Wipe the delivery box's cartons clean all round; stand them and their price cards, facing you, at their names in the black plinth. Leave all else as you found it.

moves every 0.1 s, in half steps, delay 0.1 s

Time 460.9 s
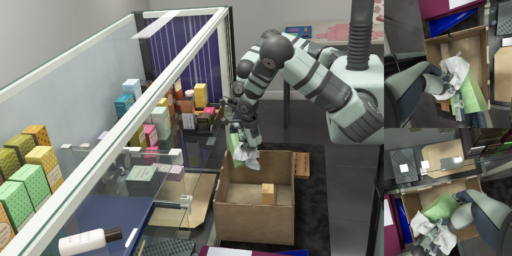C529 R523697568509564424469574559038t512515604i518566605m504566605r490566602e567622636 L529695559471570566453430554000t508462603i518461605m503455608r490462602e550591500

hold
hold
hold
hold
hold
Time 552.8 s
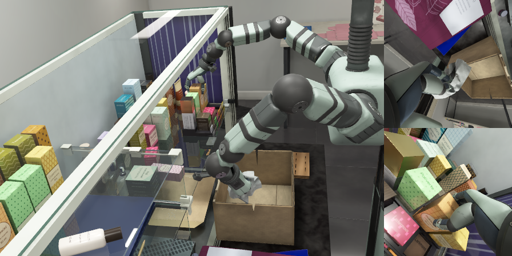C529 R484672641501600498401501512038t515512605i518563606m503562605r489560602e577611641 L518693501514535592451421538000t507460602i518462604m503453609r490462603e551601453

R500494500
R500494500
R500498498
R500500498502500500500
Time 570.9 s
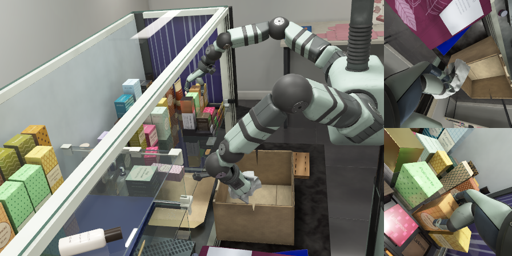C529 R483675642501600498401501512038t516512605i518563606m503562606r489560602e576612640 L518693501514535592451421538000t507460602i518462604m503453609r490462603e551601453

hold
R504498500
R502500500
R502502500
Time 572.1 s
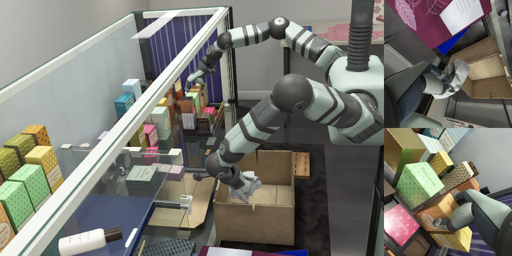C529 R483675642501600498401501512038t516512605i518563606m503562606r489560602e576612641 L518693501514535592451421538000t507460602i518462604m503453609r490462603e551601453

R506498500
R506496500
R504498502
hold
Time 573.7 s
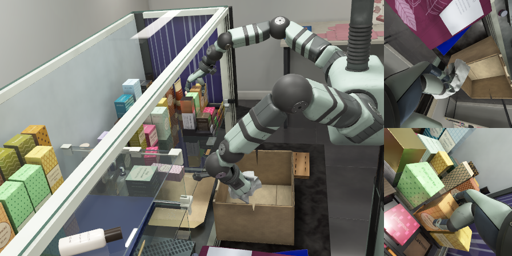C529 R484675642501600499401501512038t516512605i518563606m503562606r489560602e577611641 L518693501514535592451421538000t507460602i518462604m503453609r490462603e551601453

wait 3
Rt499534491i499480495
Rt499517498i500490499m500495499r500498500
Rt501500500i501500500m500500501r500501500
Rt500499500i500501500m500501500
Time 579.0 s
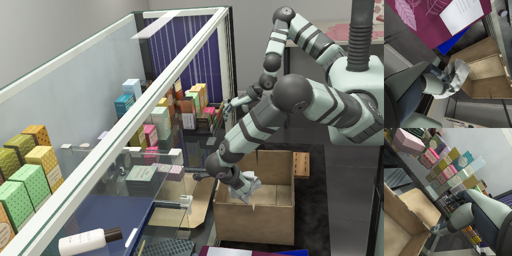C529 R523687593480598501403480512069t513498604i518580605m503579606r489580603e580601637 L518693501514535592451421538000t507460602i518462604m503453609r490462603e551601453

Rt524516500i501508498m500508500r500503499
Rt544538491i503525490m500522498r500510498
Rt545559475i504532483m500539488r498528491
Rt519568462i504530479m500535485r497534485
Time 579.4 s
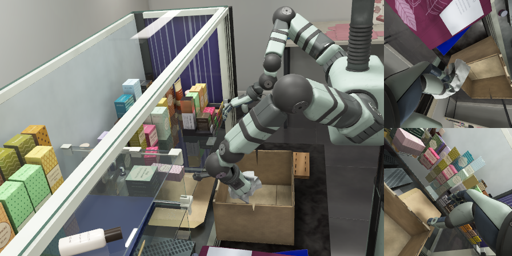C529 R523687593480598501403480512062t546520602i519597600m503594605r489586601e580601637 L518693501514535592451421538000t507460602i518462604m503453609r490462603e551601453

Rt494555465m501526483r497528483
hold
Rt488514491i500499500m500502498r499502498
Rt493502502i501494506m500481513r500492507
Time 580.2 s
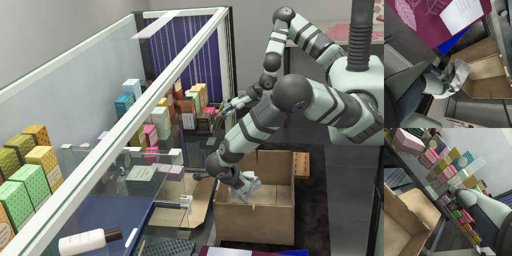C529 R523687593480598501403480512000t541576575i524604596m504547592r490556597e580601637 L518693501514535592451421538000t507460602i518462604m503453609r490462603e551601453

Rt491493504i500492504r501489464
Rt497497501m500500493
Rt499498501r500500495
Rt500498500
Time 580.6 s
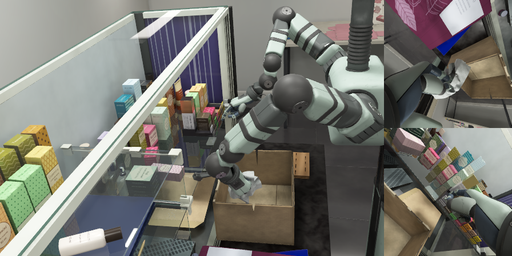C529 R523687593480598501403480512000t528567580i524593602m505533555r491531551e580601637 L518693501514535592451421538000t507460602i518462604m503453609r490462603e551601453

R504502496502498498500t500499500
R505510490508490493500
R509522479513478487500
R514538467521464480500
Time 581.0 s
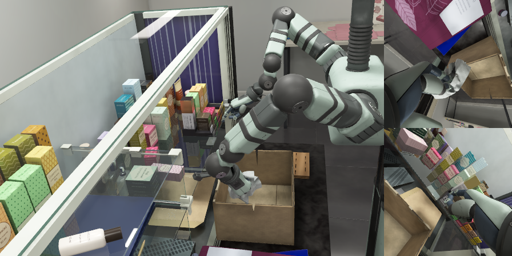C529 R524689591484599504401484505000t528566580i524592602m505533554r491531549e578602635 L518693501514535592451421538000t507460602i518462604m503453609r490462603e551601453

R519550455528450474500
R524558442532438470500
R529560434532428470500
R535558429528424470500e450530449
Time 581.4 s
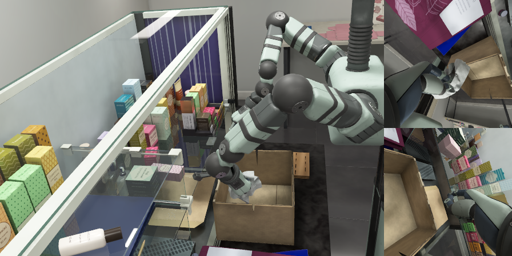C529 R528700581500598522407508464000t528566580i524592602m505533554r491531549e568605626 L518693501514536592451421538000t507460602i518462604m503453609r490462603e551601453

R539556429522424472500e454534449
R543554427518422473500e458534445
R545548427512420475500
R551544424506418477500
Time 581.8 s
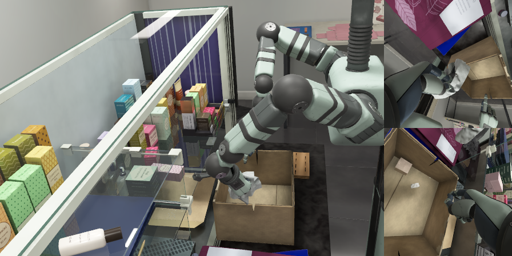C529 R537713565502592539447534422000t528566580i524592602m505533554r491531549e559612613 L518693501514535592451421538000t507460602i518462604m503453609r490462603e551601453

R553540424501420480500
R553540426497424482500
R547544434495432486500
R540554445495446488500
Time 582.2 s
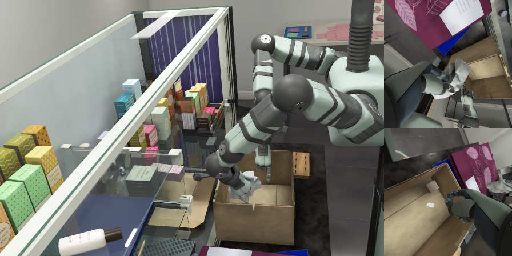C529 R547722548492592537506538408000t528566580i524592602m505533554r491531549e553620599 L518693501514535592451421538000t507460602i518462604m503453609r490462603e551601453

R531566458495462492500e481564459
R522582472496480496500
R515590485498492498500
R511590491
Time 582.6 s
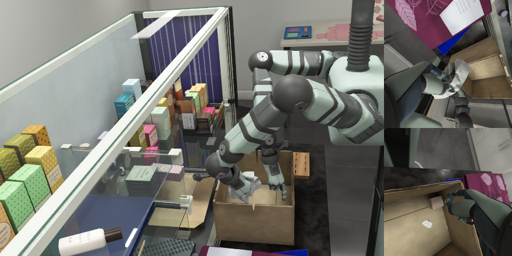C529 R553739539489594532530534411000t528566580i524592602m505533554r491531549e549635590 L518693501514535592451421538000t507460602i518462604m503453609r490462603e550601453

R509580491
R508566493
R506548498
R504530500
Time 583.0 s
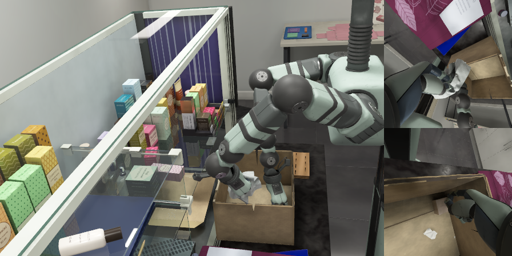C529 R554756537489594532531534411000t528566580i524592602m505533554r491531549e550648586 L518693501514535592451421538000t507460602i518462604m503453609r490462603e551601453

R502514500
hold
R502500502
hold
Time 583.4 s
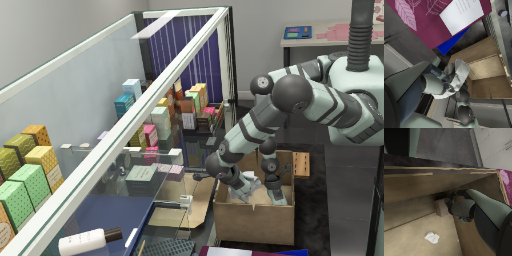C529 R555759536489594532531534411000t528566580i524592602m505533554r491531549e550650585 L518693501514535592451421538000t507460602i518462604m503453609r490462603e551601453

hold
hold
hold
R500498502
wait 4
R504506500500498500500
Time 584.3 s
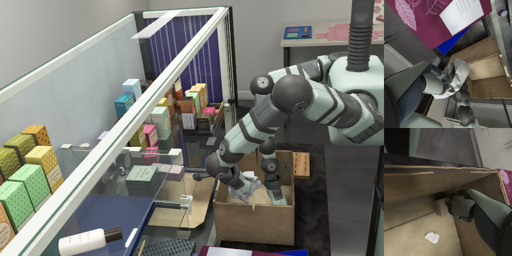C529 R554759536489594532531534411000t528566580i524592602m505533554r491531549e550650585 L518693501514535592451421538000t507460602i518462604m503453609r490462603e551601453

R508514497
R510522495
R508526495
R500526500e506528498
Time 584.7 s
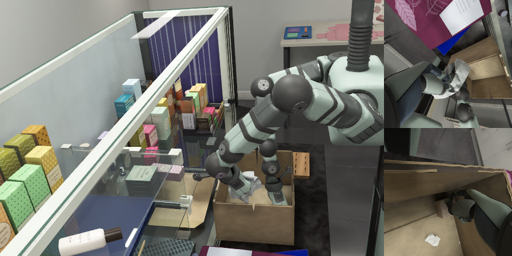C529 R556763535488594532532534412000t528566580i524592602m505533554r491531549e551654583 L518693501514535592451421538000t507460602i518462604m503453609r490462603e551601453

R494522504e504524502
R484512507e502512502
R477502508e500504502
R471498510
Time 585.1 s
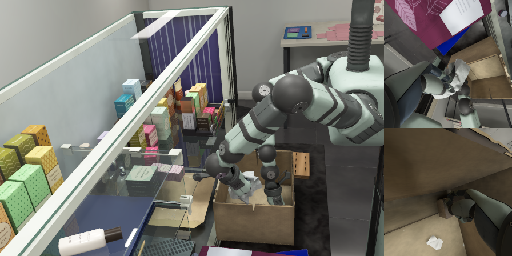C529 R553767536488594532532534412000t528566580i524593602m505533554r491531549e551657584 L518693501514535592451421538000t507460602i518462604m503453609r490462603e550601453

R471498510
R469498510
R469498510
R473496510
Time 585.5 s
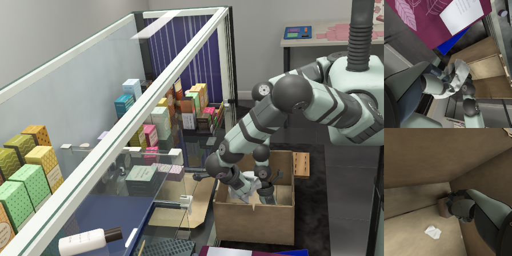C529 R546766538488594532532534411000t528566580i524593602m505533554r491531549e551656584 L518693501514535592451421538000t507460602i518462604m503453609r490462603e551601453

R478492508
R488478505
R500460504
R501444512
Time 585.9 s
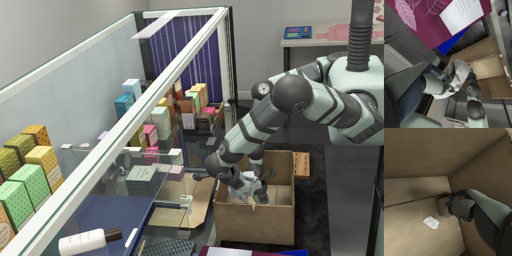C529 R542763539488594532532534411000t528566580i524593602m505533554r491531549e550652585 L518693501514535592451421538000t507460602i518462604m503453609r490462603e551601453

R498432524
R493422539e493436547
R489420545
R491434539
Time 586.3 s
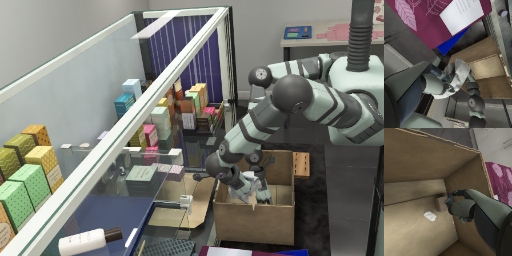C529 R540748545488594532532534411000t528566580i524593602m505533554r491531549e549637595 L518693501514535592451421538000t507460602i518462604m503453609r490462603e550601453

R496452526
R497474514
hold
hold
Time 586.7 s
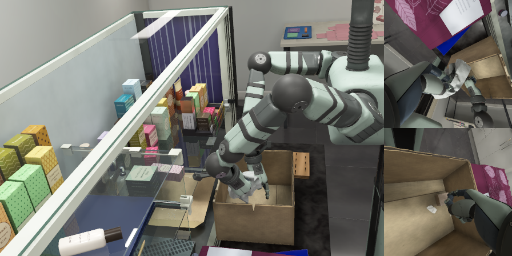C529 R539739550488594532532534412000t528566580i524593602m505533554r491531549e550631598 L518693501514535592451421538000t507460602i518462604m503453609r490462603e550601453

hold
R504498502
hold
hold
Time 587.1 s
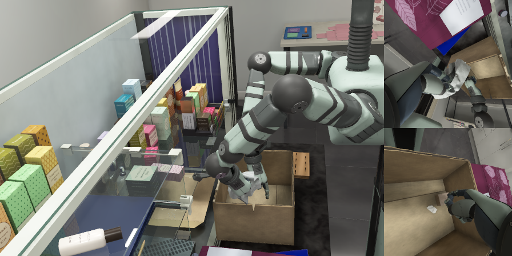C529 R539739550488594532532534412000t528566580i524593602m505533554r491531549e550631598 L518693501514535592451421538000t507460602i518462604m503453609r490462603e550601453

hold
hold
hold
Rt499498502
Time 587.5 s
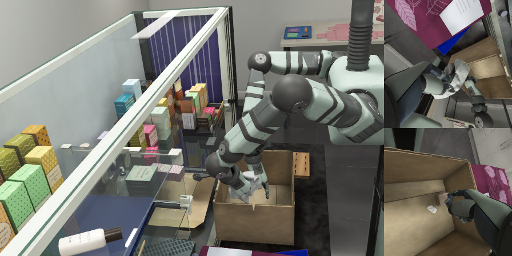C529 R539739550488594532532534412000t528566580i524593602m505533554r491531549e550631598 L518693501514535592451421538000t507460602i518462604m503453609r490462603e550601453

Rt498485514i498499501m500499512r500498505
Rt494459526i495498502m499511537r500500526
Rt489438523i494497502m499540549r499521548
Rt489443511m499550537r498552546
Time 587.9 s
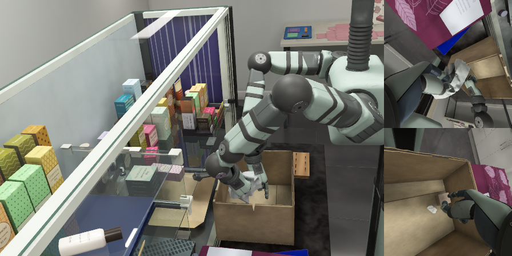C529 R539739550488594532532534412023t523531605i520591603m504542590r491530576e550631598 L518693501514535592451421538000t507460602i518462604m503453609r490462603e550601453

Rt490459499m499541515r498558526
Rt494479496m500522501
Rm500513499r500517498
Rm500508500r500506499
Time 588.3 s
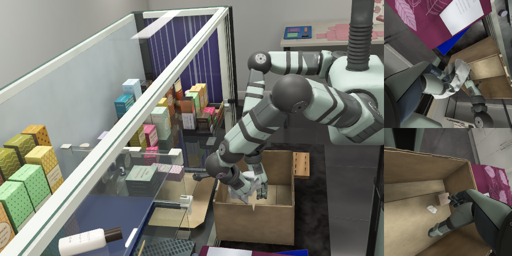C529 R539739550488594532532534412080t513491604i518590604m503585605r489587602e550631598 L518693501514535592451421538000t507460602i518462604m503453609r490462603e550601453

Rt499500500i500499500m500501500r500501500
R502498502500506500500t500504501i500496501m500495500r500496500
R502498500500516500500t500507501i500493501m500492500r500492500
R504498498498532498500t500507501i500492501r500495500
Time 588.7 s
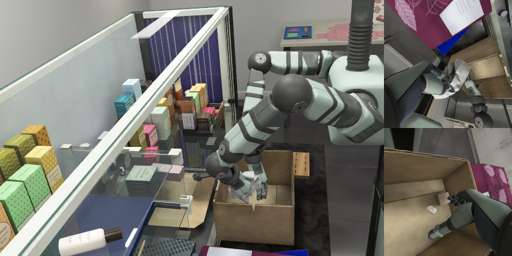C529 R539739550490594533527534410078t513494604i518585605m503584605r490585602e550632599 L518693501514535592451421538000t507460602i518462604m503453609r490462603e550601453

R504496498498550498500t500505500i500494500m500495500r500495500
R504494498498568496500t500501500i500499500m500499500r500496500e502518532
R504494496496580496500t500509501i500496501m500497500
R502492494494584494500t500501500i500499500m500499500r500499500
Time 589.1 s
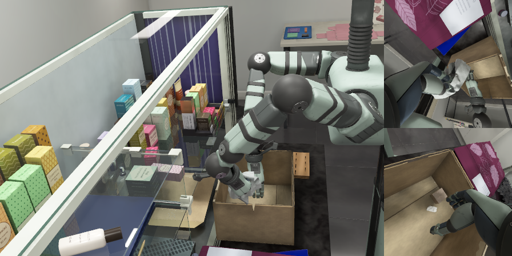C529 R540738549509595531481532407068t513499605i518580606m503580605r490579602e551635605 L518693501514535592451421538000t507460602i518462604m503453609r490462603e550601453

R499488492490584495500t500505500i500497500m500498500
R497486492486586495500t500511500i500493500m500496500
R497484490481586493500t500498499i500501499m500499500e509524537
R493482490477584494500m500501500e509526537
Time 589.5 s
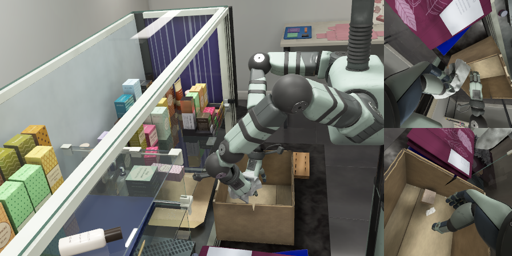C529 R539735546528596508429526435055t513508605i518574606m503577605r490579602e552638613 L518693501514535592451421538000t507460602i518462604m503453609r490462603e551601453

R491478493475582494500i500504500e509522535
R489478493473580494500i500502500e510524531
R491486491471576494500
R495500486473564494500
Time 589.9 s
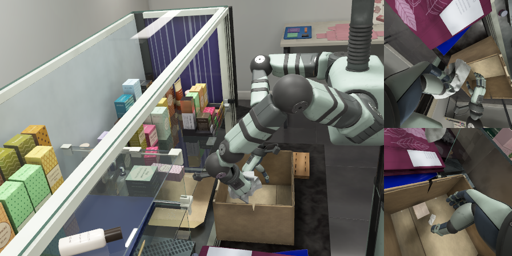C529 R537731543526592471404522483066t513500604i518579605m503579605r490579602e555644619 L518693501514535592451421538000t507460602i518462604m503453609r490462603e551601453

R501522486480548495500
R507550483488530497500
R513574479494516500500
R516588477
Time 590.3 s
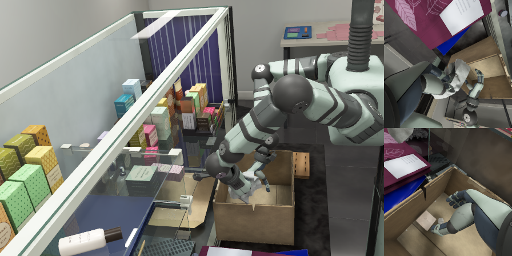C529 R537741538519588456403524506066t513500604i518579605m503579605r490579602e555655617 L518693501514535592451421538000t507460602i518462604m503453609r490462603e551601453

R518592479
R517582483e512562471
R513566485e512552475
R509548489
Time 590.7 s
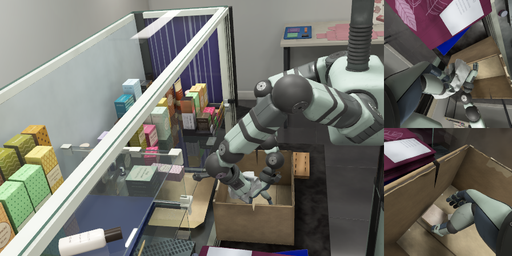C529 R540760533518588456403523506066t513500604i518579605m503579605r490579602e557668610 L518693501514535592451421538000t507460602i518462604m503453609r490462603e551601453

R506528494
R504514500
hold
hold
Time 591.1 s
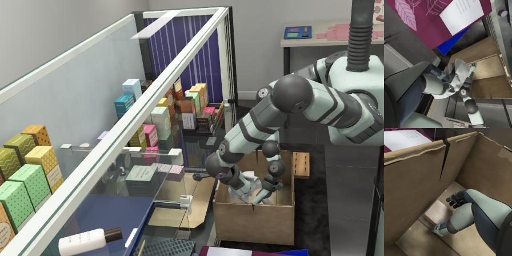C529 R541764532518588456403523506066t513500604i518579605m503579605r490579602e558671608 L518693501514535592451421538000t507460602i518462604m503453609r490462603e551601453

hold
R500504500
R500512498498502500500
R504518496
R504522496
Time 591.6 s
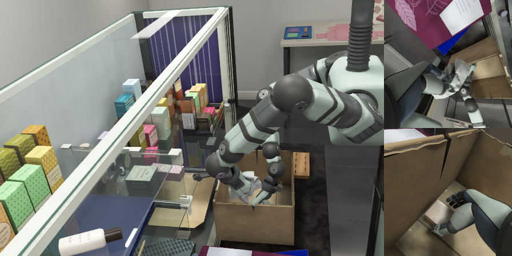C529 R540766532518587455403523507066t513500604i518579605m503579605r490579602e558673607 L518693501514535592451421538000t507460602i518462604m503453609r490462603e551601453

R504524498
R504522498
R504518496
R504512498
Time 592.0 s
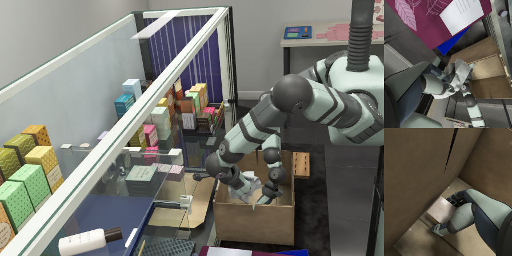C529 R541771531518587455403523507066t513500604i518579605m503579605r490579602e559676604 L518693501514535592451421538000t507460602i518462604m503453609r490462603e551601453

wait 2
R502500502
hold
Rt500504500i500497500m500498500r500498500
Rt500507500i500494500m500495500r500495500
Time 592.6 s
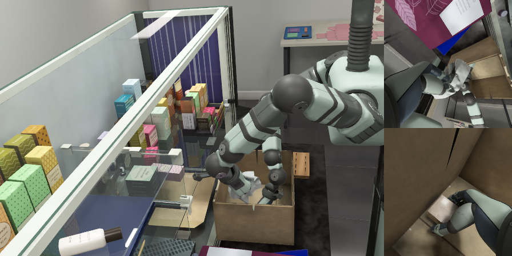C529 R541772531518587455403523507065t513501604i518578605m503578605r490579602e559677604 L518693501514535592451421538000t507460602i518462604m503453609r490462603e551601453

Rt500507500i500494500m500495500
Rt500507500i500494500m500495500r500495500
Rt500506500i500494500m500495500r500495500
Rt500505500i500494500m500495500r500495500
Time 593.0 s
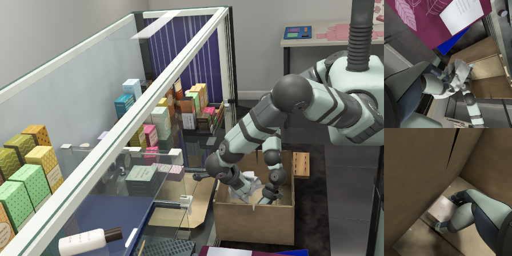C529 R541772531518587455403523507050t513509604i518571605m503572605r490573602e559677604 L518693501514535592451421538000t507460602i518462604m503453609r490462603e551601453

Rt500500501i500499500m500495500r500495500
Rt500505500i500498500m500499500r500495500
Rt500513499i500495500m500499500
Rt501520497i500491499m500498499r500499500
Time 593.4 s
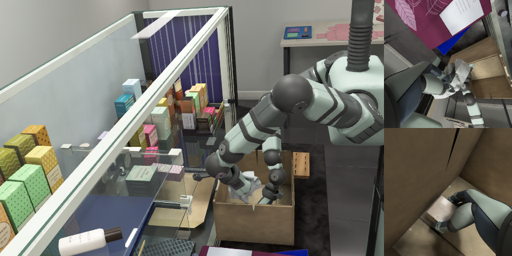C529 R541772530518587455403523507049t513509604i518570605m503571605r490569602e559677604 L518693501514535592451421538000t507460602i518462604m503453609r490462603e551601453

R502498502t501520497i500490499m500496499r500498500
R500492504i499489499m500494499
R501484508
R500474526500496500500
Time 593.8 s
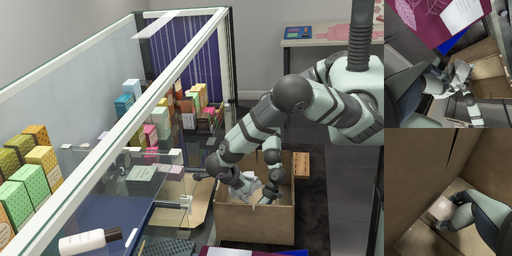C529 R541771531518587455403523507046t513511604i517570605m503570605r489569602e559676605 L518693501514535592451421538000t507460602i518462604m503453609r490462603e551601453

R497470546500488500500i500489499
R496478560500472498500e496460552
R497486566500456500500
R497494566500442500500
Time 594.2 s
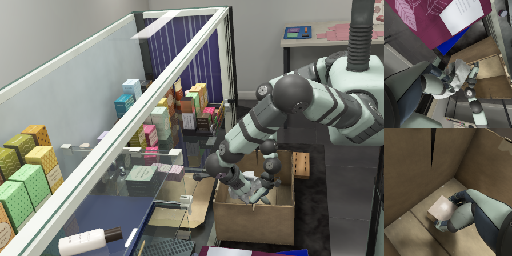C529 R540766543527588460404524487046t513511604i518570605m503570605r489569602e558667615 L518693501514535592451421538000t507460602i518462604m503453609r490462603e551601453

R495498563500432500500
R494500559500430500500
R496500558500430498500
R496500558500432498500t499518497
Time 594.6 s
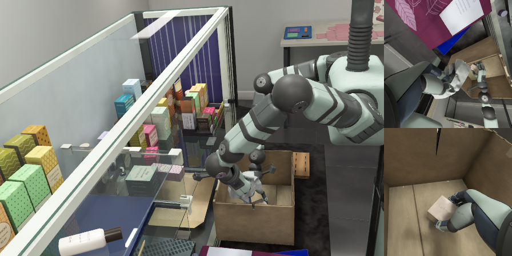C529 R540767558544588479424524440046t513511604i518570605m503570605r489569602e556660617 L518693501514535592451421538000t507460602i518462604m503453609r490462603e551601453

R498502554500438500500
R500510548500452500500
R501516540500470498500
R502518530500486498500
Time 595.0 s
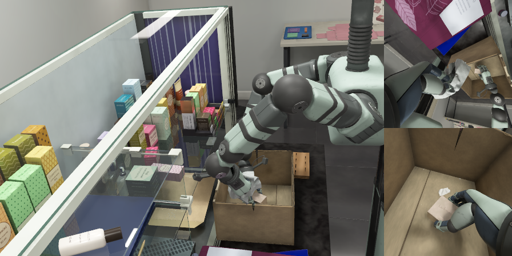C529 R539769569549587496451524416046t512511604i518570605m503570605r489570602e555660614 L518693501514535592451421538000t507460602i518462604m503453609r490462603e551601453

R501518520
R503514510
R502506504
R502502500
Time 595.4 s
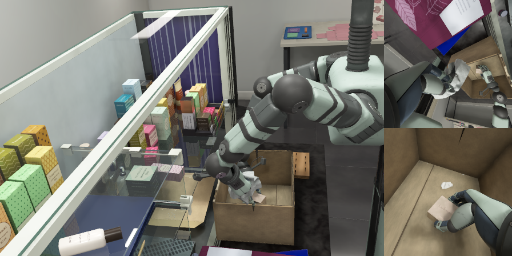C529 R539772571549587497452524415046t512511604i518570605m503570605r489570602e556663613 L518693501514535592451421538000t507460602i518462604m503453609r490462603e551601453

hold
hold
hold
hold
hold
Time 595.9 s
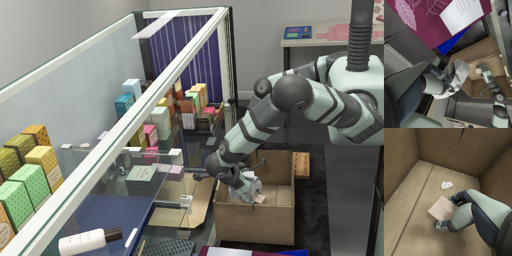C529 R539772571549587497452524415046t512511604i518570605m503570605r489570602e556663613 L518693501514535592451421538000t507460602i518462604m503453609r490462603e551601453

hold
hold
Rt501514499i500492500m500496500
Rt500505500i500497500m500499500r500499500
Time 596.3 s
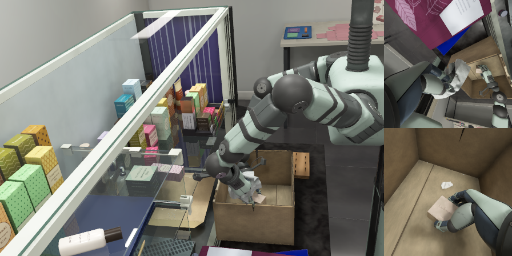C529 R539772571549587497452524415046t512511604i518570605m503570605r489570602e556663613 L518693501514535592451421538000t507460602i518462604m503453609r490462603e551601453

Rt500499500i500501500m500501500r500501500
hold
Ri500501500m500501500r500501500
Rt500499500i500501500m500501500r500501500
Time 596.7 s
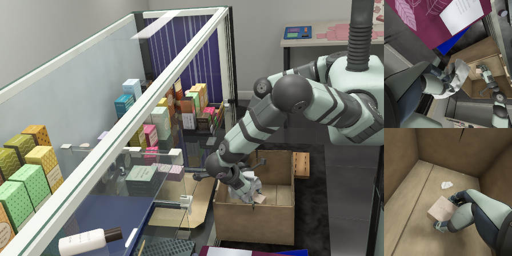C529 R539772571549587497452524415050t512509604i518571605m503571605r489571602e556663613 L518693501514535592451421538000t507460602i518462604m503453609r490462603e551601453

Rt500498500i500503500m500503500r500503500
Rt500492500i500506500m500506500r500507500
Rt500489500i500509500m500509500r500509500
Rr500508500
